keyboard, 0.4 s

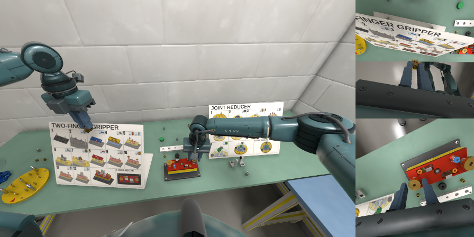R 79 497 327, 0 100 0, -100 0 4, 34. L -316 267 306, 0 100 0, 100 0 -9, 12. Base. Head 5 38. Camera 596, 0 62 79, 100 0 0

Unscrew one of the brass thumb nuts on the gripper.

R> e51 L> x12
